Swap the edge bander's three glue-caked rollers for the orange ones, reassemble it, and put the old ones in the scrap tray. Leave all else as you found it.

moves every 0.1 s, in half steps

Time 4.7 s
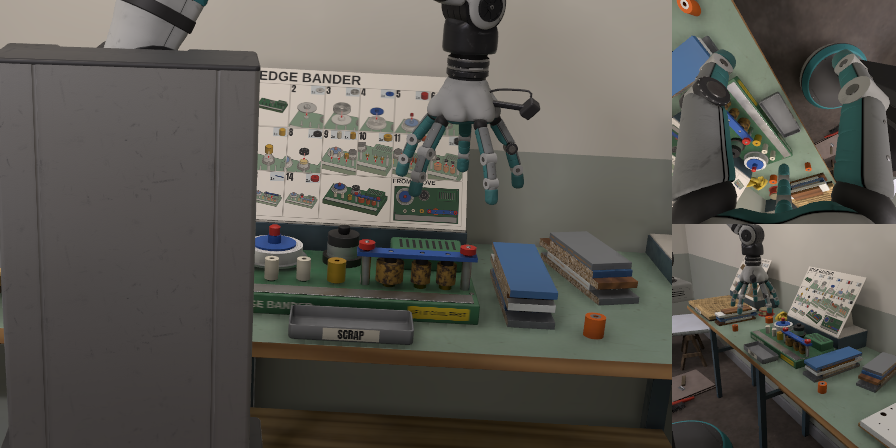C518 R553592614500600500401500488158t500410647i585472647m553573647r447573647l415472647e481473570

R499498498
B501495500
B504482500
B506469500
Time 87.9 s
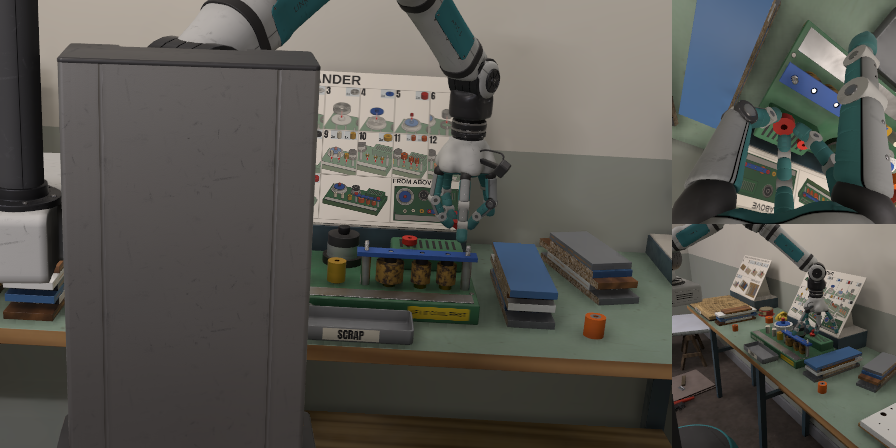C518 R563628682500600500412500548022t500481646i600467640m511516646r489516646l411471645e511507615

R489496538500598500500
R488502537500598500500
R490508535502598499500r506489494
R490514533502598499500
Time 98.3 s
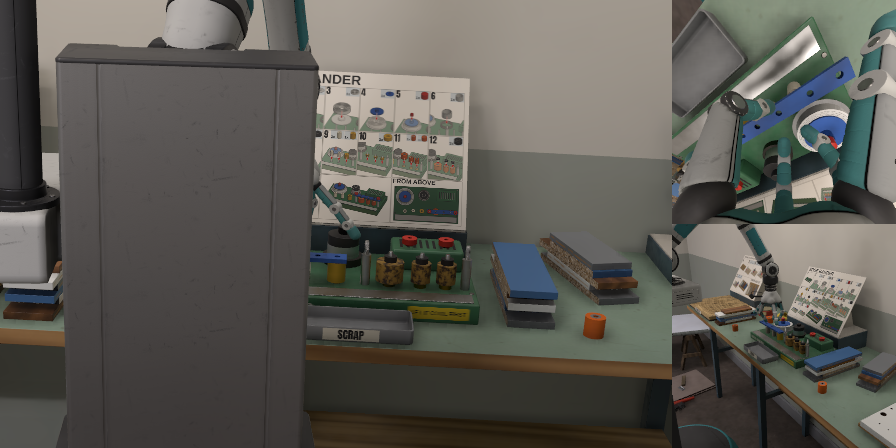C518 R489634669500600500500500600045t500469646i612464630m518525647r482525646l387463629e477487613

hold
Ri502499498
R508490497t500502500i501499498m498497500r502497500
R519480497t500504500m497496500r503496500
R546476496m497496500
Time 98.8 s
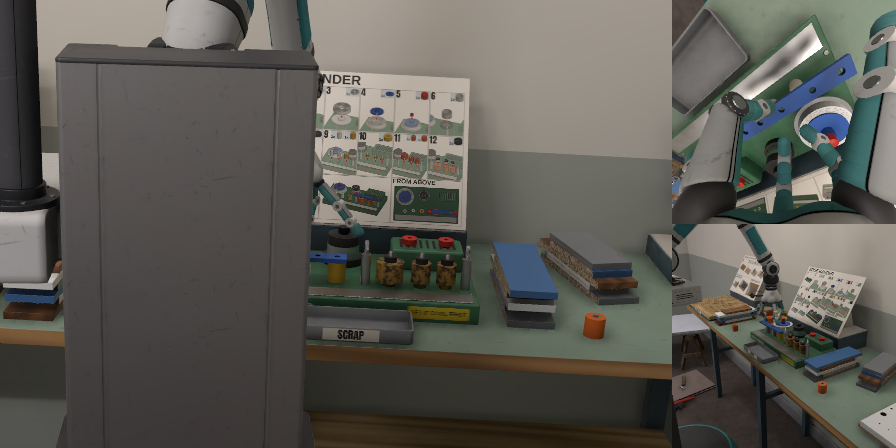C518 R491632669500600500500500600041t500471646i612464630m516523647r484523647l387463629e477486612

R582480497t500504500i501500499m497496500r503496500
R609488495t500504500m498497500r502497500
R624496495t500504500
R619504496t500502499i500500501m498498499r501498499l501500501
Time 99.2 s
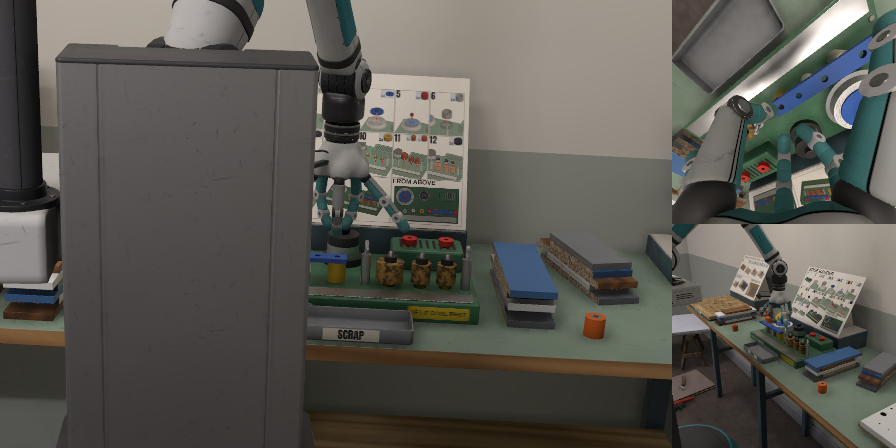C518 R513630669500600500500500600031t500476646i613463629m514519647r486519647l387463629e488488610

R608510496t500506497i498501502m496494497r504494497l504501504
R583522496t500499500i500500501m500499500r500499500l500500501
R554536495t500504499i498501502m498497499r502497499l502501501
R528540496t500508497i495502505m496494497r504495497l503501502
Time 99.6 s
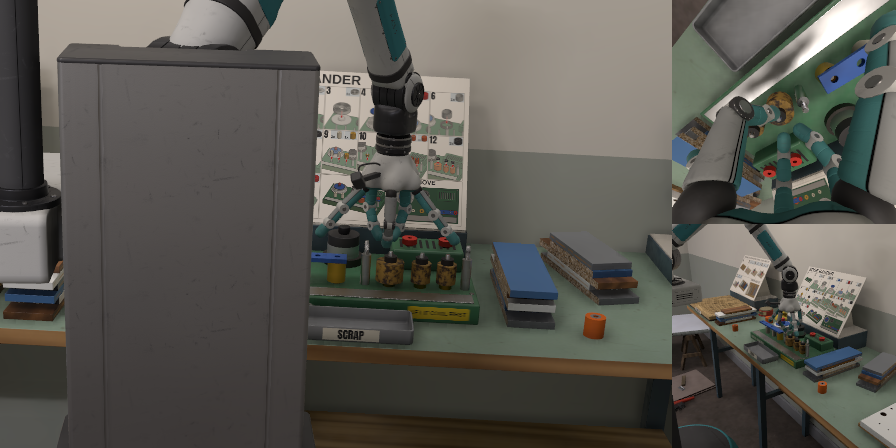C518 R532635668499600500500500600026t500478645i612464630m512516646r488516646l389464631e498494612

R511534498t500513494i494502505m493491494r507491494l506502505
R502522499t500496503i502499498m502503502r498503502l498499498
R499512498l491497492
R498506497t500490505m507510506r494509506
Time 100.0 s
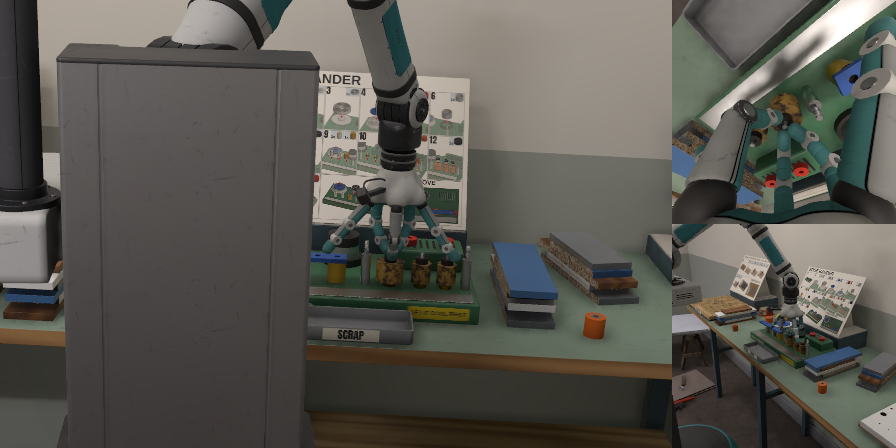C518 R534640669500600500500500600011t500484644i609465633m507510642r492510642l395466636e500498614

Rm508511506r492510506l493498494
Rm509512506r491511506
Rm509513507r490512507
Rm510514508r496506503
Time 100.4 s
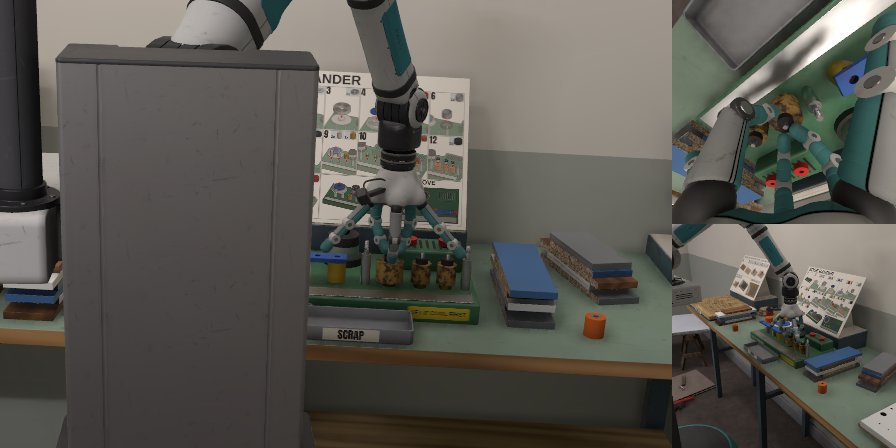C518 R534640668500600500500500600024t500477647i613463629m509512642r486518647l387463629e500498614

Rm511516509r501499500
Rm512517509r503496498
R497510499t500504500m505507506r505494498
R497512499t500505500m502504505r505494499
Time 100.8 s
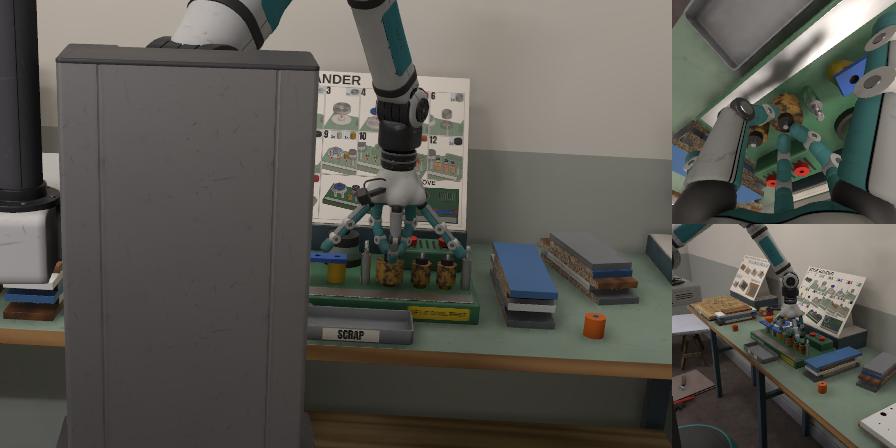C518 R534640668500600500500500600024t500478647i613463629m509511642r486519647l387463629e500498614

Rt500505500m501503504r504495499
R496512498t500503500
Rt500502499m504507504l501500500
R498506494t500506497i497501502m502503503r503496498l502501502
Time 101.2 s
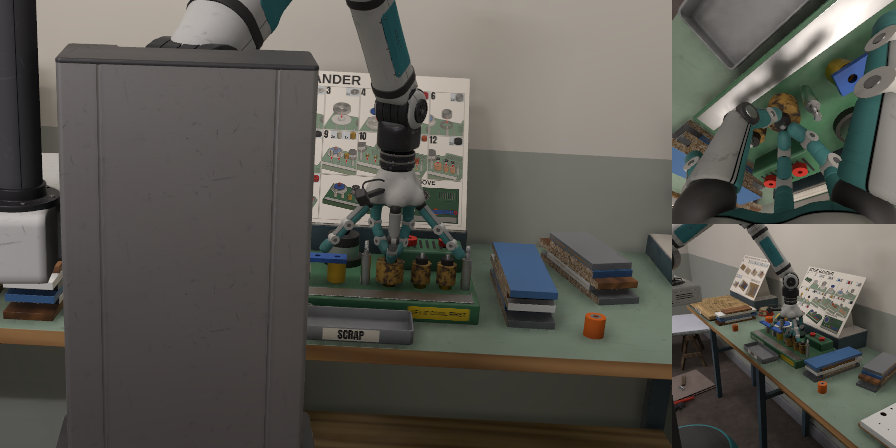C518 R534640669500600500500500600016t500482647i613463629m507509642r490514646l387463629e500498615

R498502494t500508496i494502505m501502502r503495497l506502505
R499496496i494502505m500500501r504494496l506502505
R498492497i494502505m499499500l506502505
R499490498t500501500i494502505m499499500r501498500l506502505
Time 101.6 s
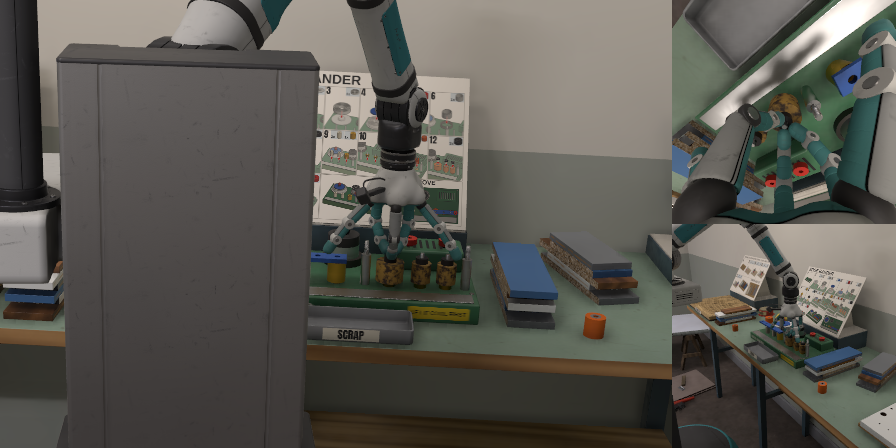C518 R534640669500600500500500600009t500489644i607465634m508511643r493510644l393465634e500497614

Rt500500501i494502505m500501501r500499500l506502505
Ri494502504m501501501l506502504
Rt500496502i510497492m502503503r498503502l491497492
Ri511496491
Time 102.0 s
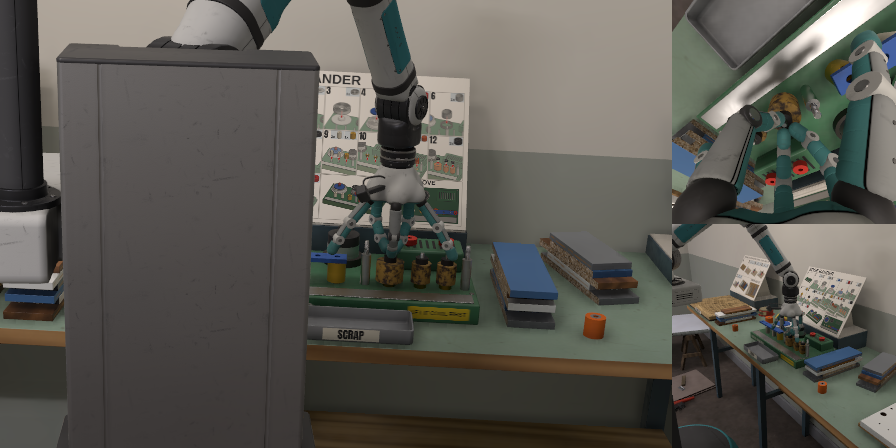C518 R534639669500600500500500600010t500488645i602467638m509512645r492510644l398467638e500497614

Rl490497492
hold
Rt500497500m501501500r499502500l498499499
Rt500494500m503504500r497505500
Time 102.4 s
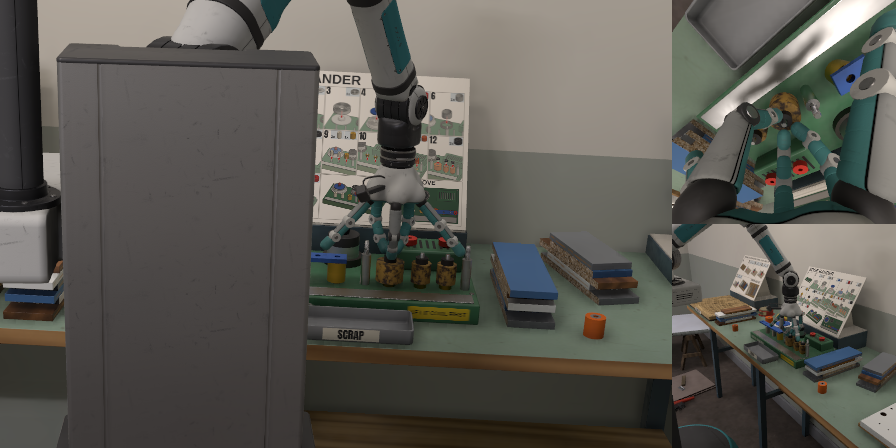C518 R534639669500600500500500600018t500483646i612463630m510514646r490514646l387463629e500497614

Rt500494500r496505500
Rm503504500
Rl499500499
R499504498
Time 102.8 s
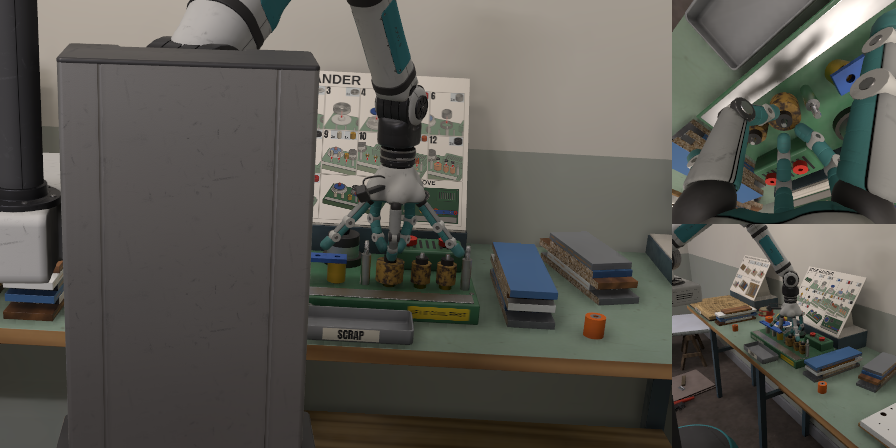C518 R534639669500600500500500600029t500478646i612463630m513518646r487518646l389464631e500497614

R499512498
R499512498
R499506498
hold
hold
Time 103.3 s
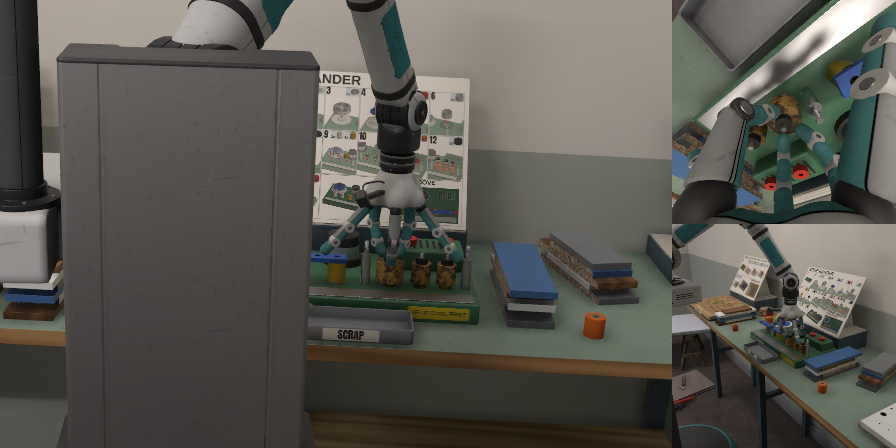C518 R534641669500600500500500600029t500478646i612463630m513518646r487518646l389464631e500498615

Rt500503500m498498500r502498500
Rt500505500m497497500r503497500
hold
Rt500504500m497496500r503496500
Rt500503499m499497499r502497499l499500499
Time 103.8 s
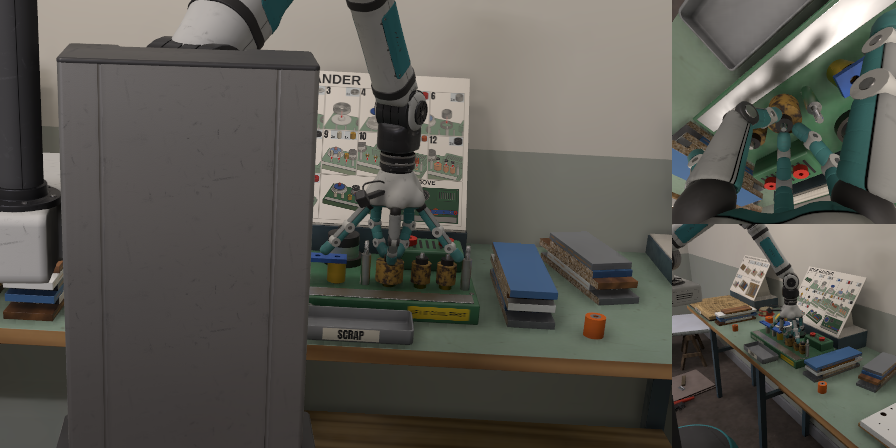C518 R534641669500600500500500600021t500482647i612463630m510515647r489516647l389464631e500498615

R498496497t500506496i497501503m497495497r504495497l502500501
R498492497t500509495i494502506m496494496r505493496l505501504
R501486497t500507496i493503506m497495497r504495497l506502505
R501486497t500505498i493503506m498496498r503496498l505502504
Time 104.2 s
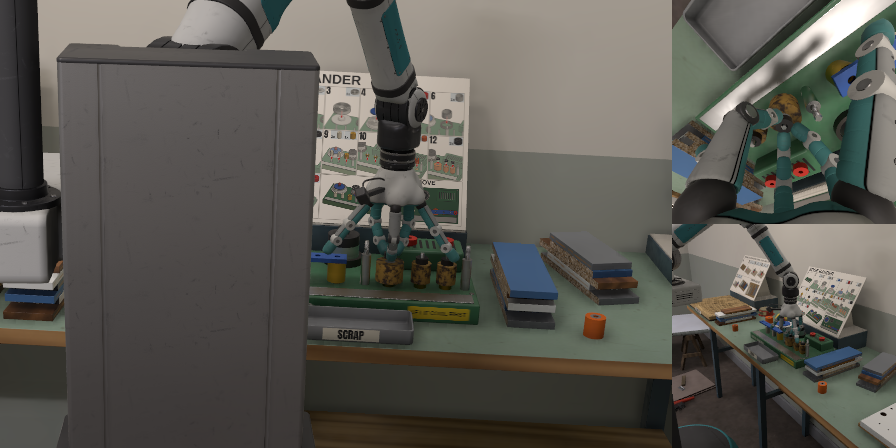C518 R534640668500600500500500600018t500484645i606465635m510514646r490514646l397466638e500498614

R499488498i494502505r503497498l503501502
Ri494502505m497496498l502501501
Ri495502504
hold
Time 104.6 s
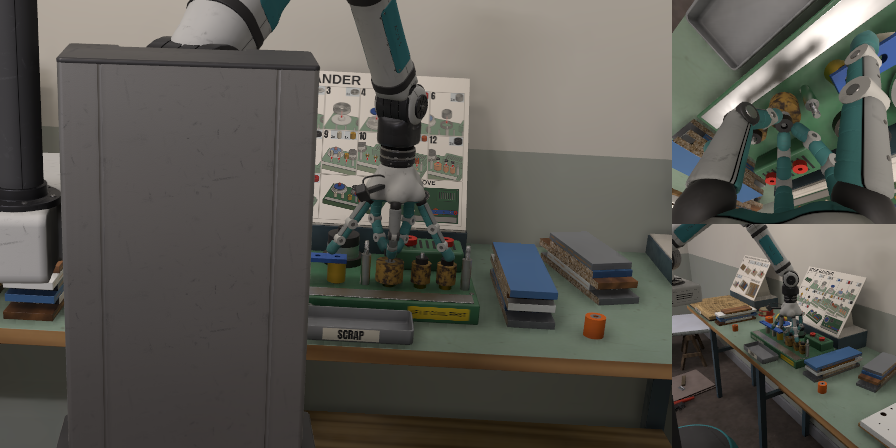C518 R534639669500600500500500600018t500483646i601467639m510514646r490514646l403469642e500497614

hold
R499486498
R502472496
R510466486
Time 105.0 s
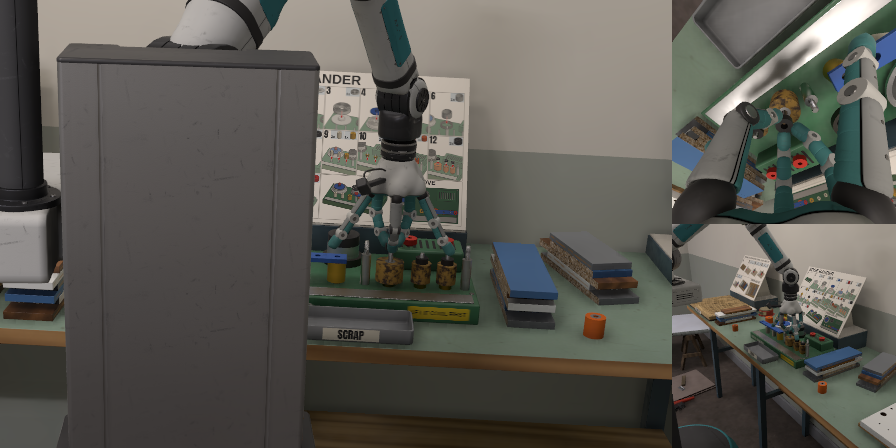C518 R534635668500600500500500600018t500483646i599468641m510514646r490514646l404469643e499495612

R522470476500498500500
R543490455500496500500
R560514439500496500500
R572532431500496500500
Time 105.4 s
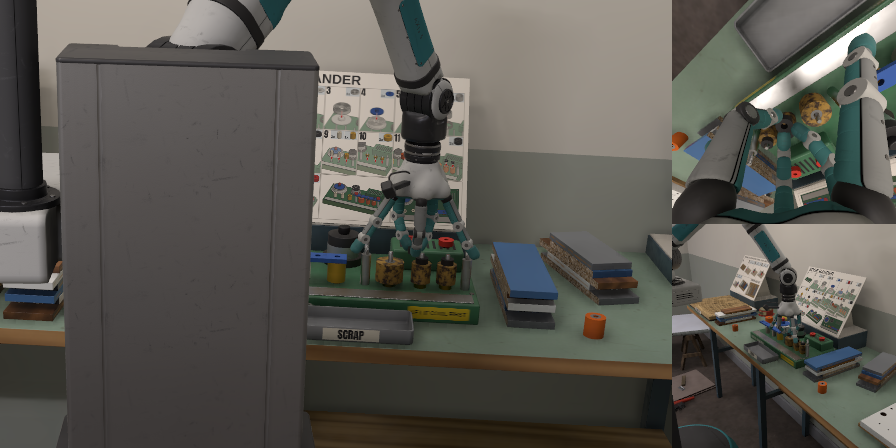C518 R545635658500600500498500600018t500483646i599468641m510514646r490514646l404469643e503493607

R574542427500494500500
R575546425500494500500
R575548425499494498500t500506497i500499500m496495497r503496498l496498497
R571552430499494498500t500507496m496494496r504495497
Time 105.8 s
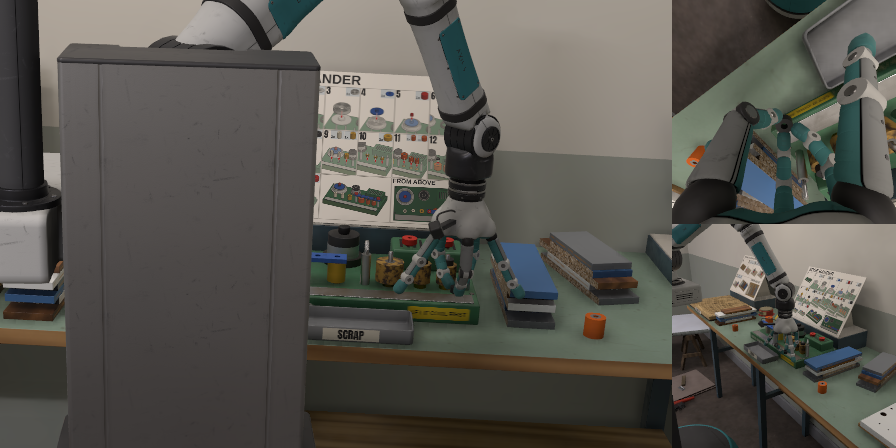C518 R562646642499600500493500600018t500484646i599468641m510514646r490514646l405469643e516499603

R564556437t500508496
R546558453502496499500
R526556471
R510540486499498498500r505494496
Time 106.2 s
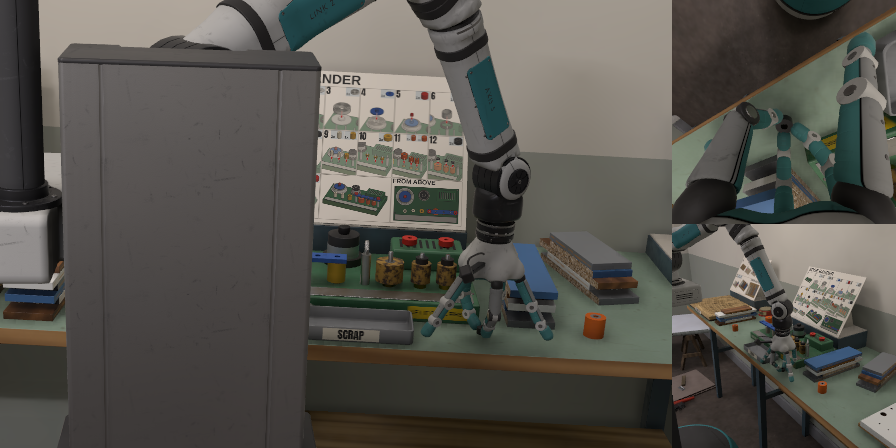C518 R571659633499600500491500600017t500484646i599467641m510514645r490514646l405469643e526509601

R499524496t500506497m496495497r504495497
R497512499
R497506499t500507497
hold
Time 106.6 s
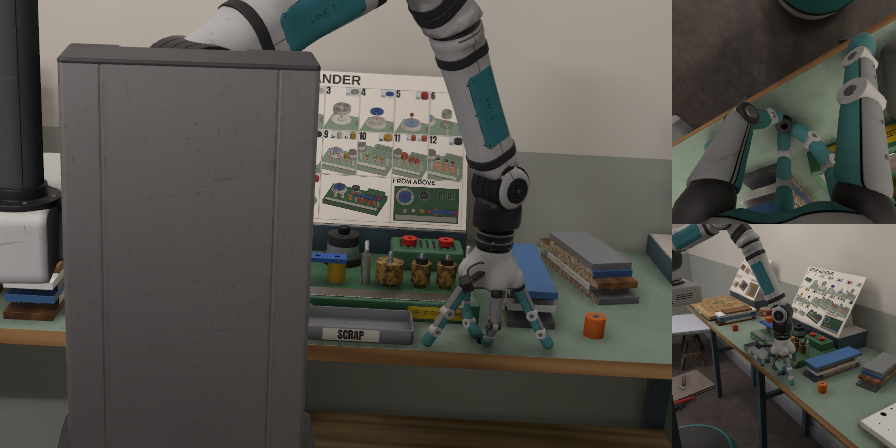C518 R571661633500600500490500600017t500484646i599467641m510514645r490514646l405469643e528512601

Rt500507496m496494497
Rt500508496r505495497
hold
Rt500506497m497495497r504496497l497499498
Rt500502499m499498499r501499499l499500499
Rt500499500m500501500r500501500l499500500
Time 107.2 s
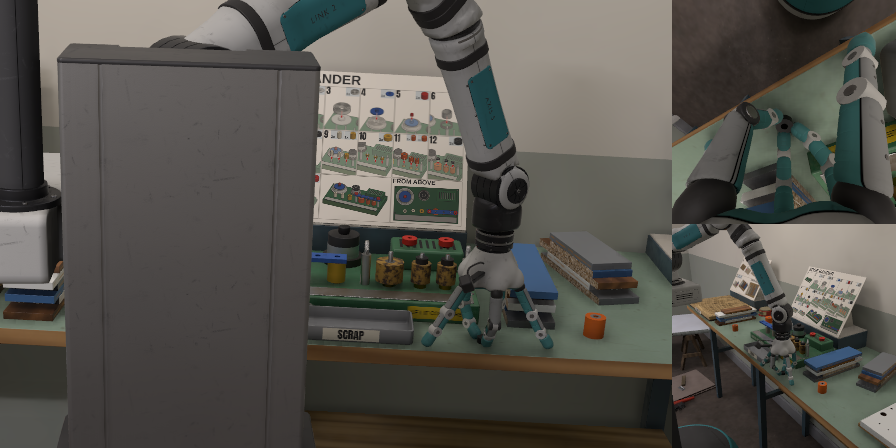C518 R571661633500600500490500600018t500484646i599467641m510514646r490514646l405469643e528512601

Rr499501500
Rt500499500m501501500l498499499
Rt500499500m501501500r499501500
R496498498t500495500i502499498m503503500r498503500l497499498
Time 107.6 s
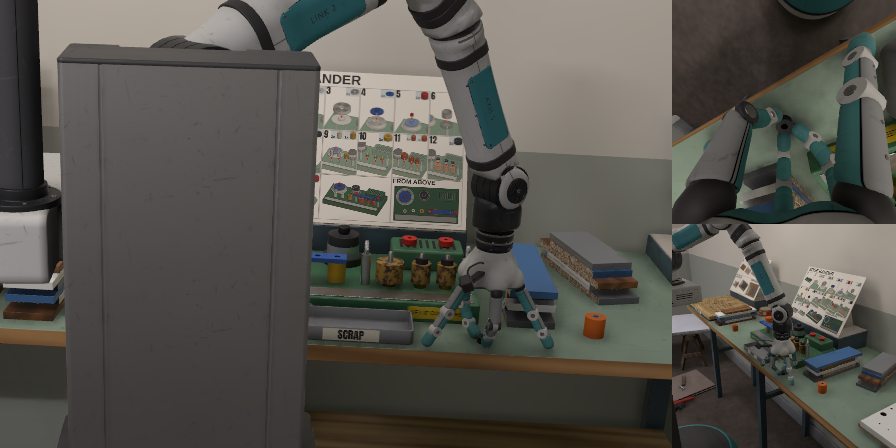C518 R571661633500600500490500600020t500483646i599467641m511515646r489515646l404468642e528512601

R498494497t500490501i506498495m505507501r495507501l493498495
R499490498t500486501i509497493m508510501r493510501l490497493
R497480499t500488501m508510501r493510501l487496490
R496468501t500489500i507498494m507510500r493510500
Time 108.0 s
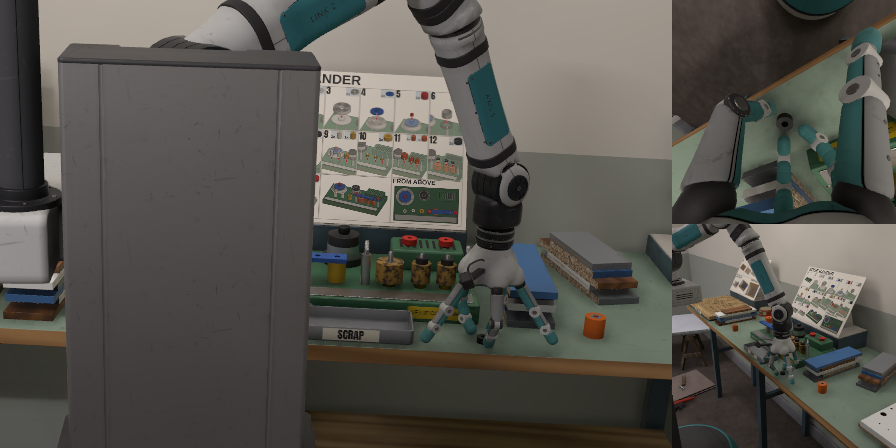C518 R571659633500600500490500600043t500470647i604466637m517524647r483523647l397466637e527511601

R488442508500502500500t500492500i508498493m505507500r495508500l495499496
R479422519500504500500l496499496
R459424536500504500500l496499497
R441436553500504500500m501501500r499501500
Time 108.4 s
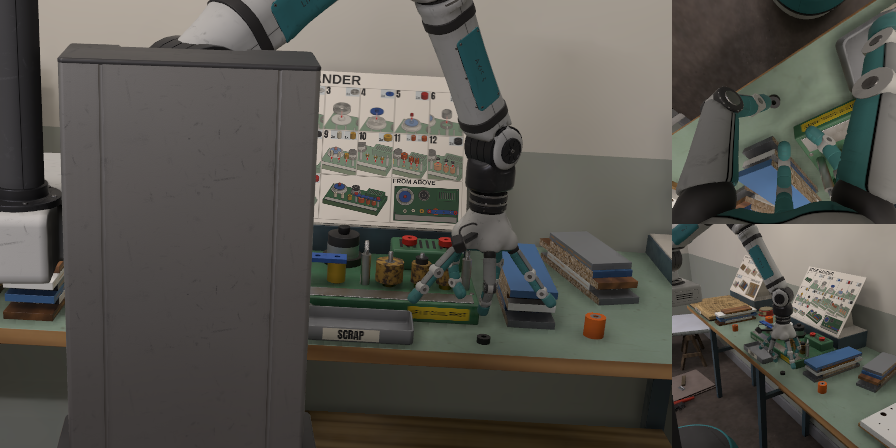C518 R566645638500600500493500600060t500462647i611464630m522530647r478531647l392465634e519500600

R425446568500506500500
R417454578500506500500i501500499l497499497
R414460580501504502500
R414466578501504502500
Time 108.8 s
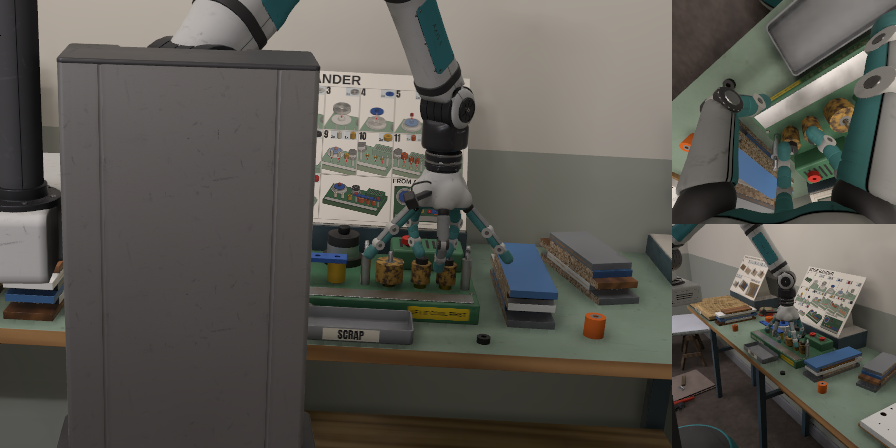C518 R549635654501600500497500600061t500462647i612464630m523531647r478531647l388464630e506493605

R425484568501504502500
R439504557501504502500
R458532537501504502500
R475550521500504500500
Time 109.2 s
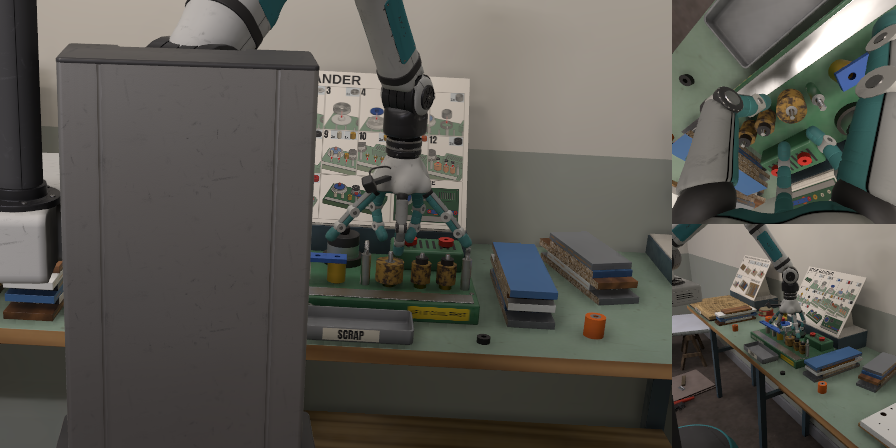C518 R535636667500600500500500600061t500462647i613464629m523531647r478531647l388464629e500495612

R488548508
R498534501
R501518497
R499508496
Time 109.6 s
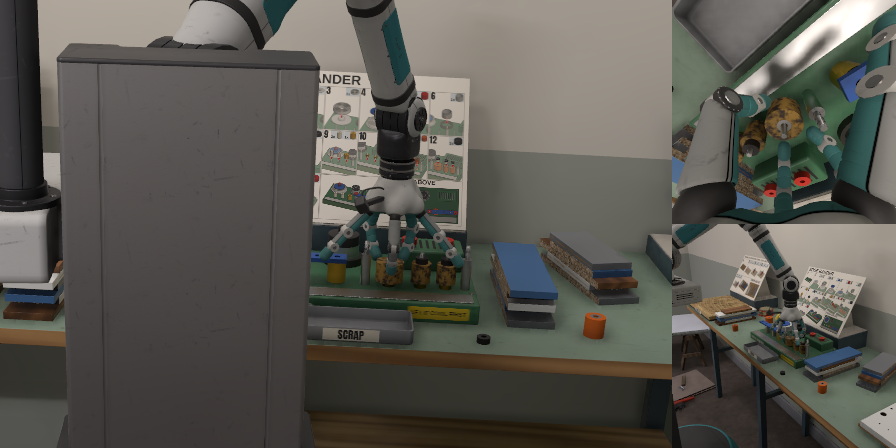C518 R534644669500600500501500600061t500462647i613464629m523531647r478531647l388464629e501500616

hold
R499500498
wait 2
Rt500502500m499499500r501499500
Rt500505500m497496500r503496500
Rt500509500m495493500r505493500
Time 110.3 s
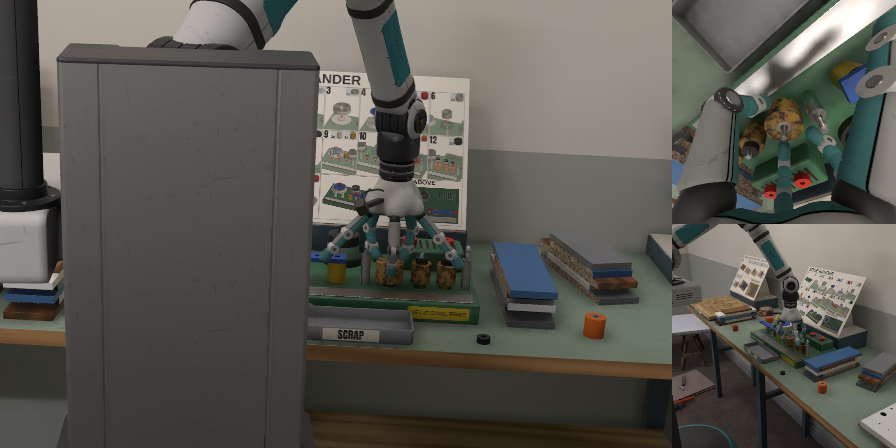C518 R534645669500600500501500600058t500464647i613464629m522530647r478530647l388464629e501501616

R499496498t500505500m497496500r503496500
Rt500505500m497496500r503496500
R499492498t500501500m499499500r500499500
R499480498t500507497i498500502m497495498r503495498l502501502
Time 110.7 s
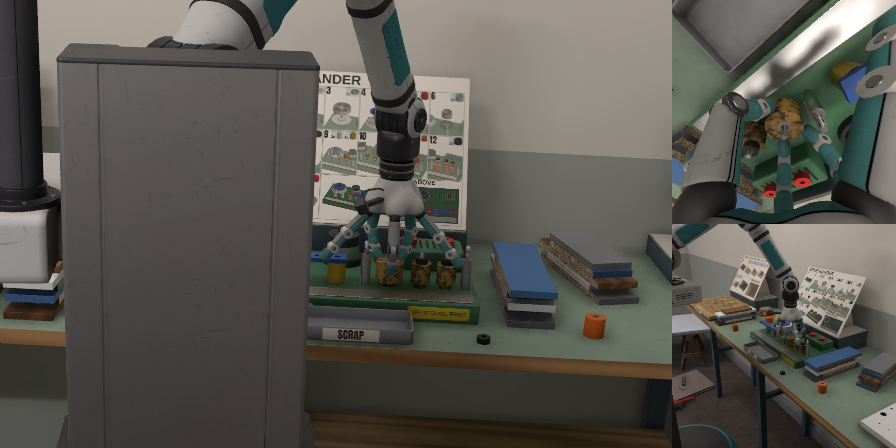C518 R534644669500600500501500600046t500469647i613464629m518525647r482525647l388464629e501500616

R501466497t500512495i494502505m494491496r506492496l506502505
R501448497t500516493m492489494r508489494
R499434498t500514494i494502505l506502505
R499442498t500514494i494502505m492489495r508489495l506502505
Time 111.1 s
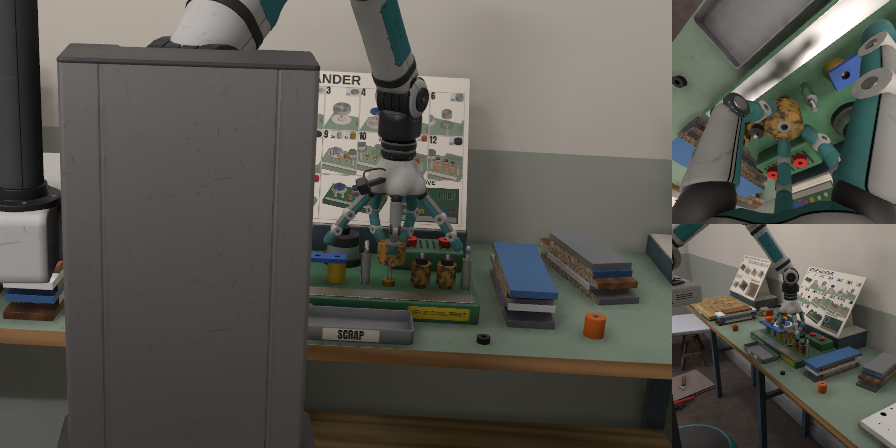C518 R534634669500600500501500600043t500472646i607465634m518524646r483524646l393465634e498494612

R499460498i494502505l506502505
R499478498i494502504l506502504
Ri494502504l506502504
Ri493502504l507502504
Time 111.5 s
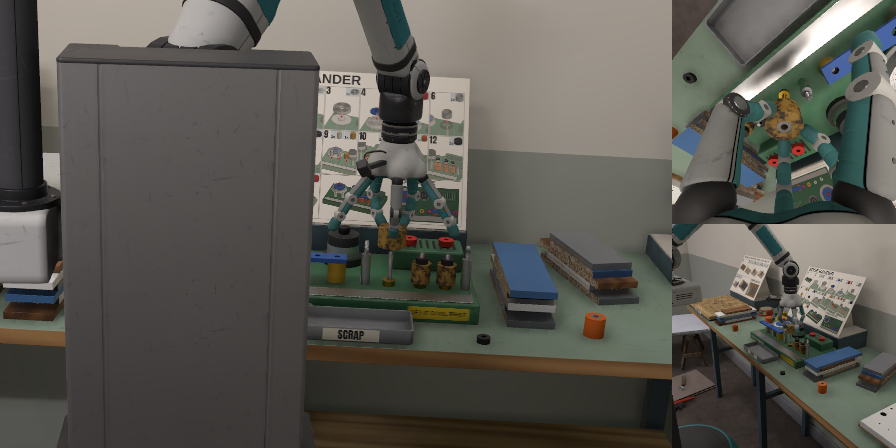C518 R534628669500600500501500600042t500472646i600468639m517524646r483524646l400468640e497491609

Ri493502504l507502504
R499494496
R497480495i494502503l506502503
R492464491501500502500
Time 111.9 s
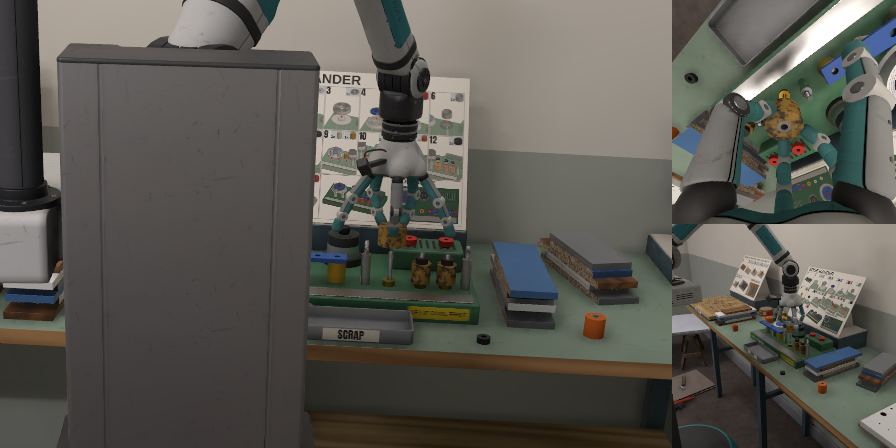C518 R534627668500600500501500600042t500472646i593470643m517524646r483524646l407470643e496490608

R477464477
R465476461
R448504443
R434530428
